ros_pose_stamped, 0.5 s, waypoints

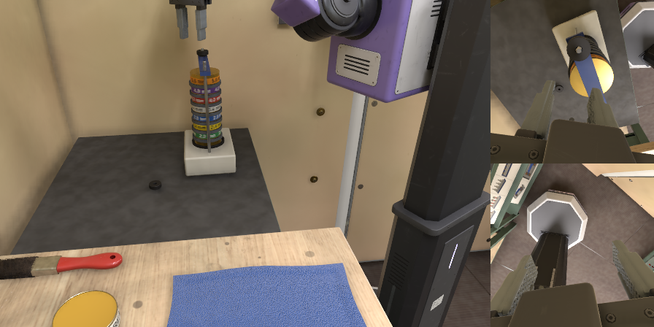R 291 -82 1126, 0 0 -100, 34 -94 0, 94. L 475 310 1139, 0 1 -100, -85 -53 0, 42. Base. Camera -468 768 1339, 73 -48 -49, -55 -83 -1
right_pose: {position: {x: 0.2908, y: -0.0819, z: 1.1260}, orientation: {x: -0.985, y: -0.172, z: 0.000, w: 0.002}}
right_gripper: {position: 0.0940}
left_pose: {position: {x: 0.4747, y: 0.3098, z: 1.1389}, orientation: {x: -0.876, y: 0.483, z: 0.002, w: 0.003}}
left_gripper: {position: 0.0420}
base: {forward: 0.0000, left: 0.0000, turn_left: 0.000}

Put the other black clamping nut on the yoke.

right_pose: {position: {x: 0.2910, y: -0.0791, z: 1.1259}, orientation: {x: -0.985, y: -0.172, z: 0.001, w: 0.001}}
left_pose: {position: {x: 0.4734, y: 0.3133, z: 1.1385}, orientation: {x: -0.875, y: 0.483, z: 0.001, w: 0.002}}
base: {forward: -0.0003, left: 0.0000, turn_left: 0.231}
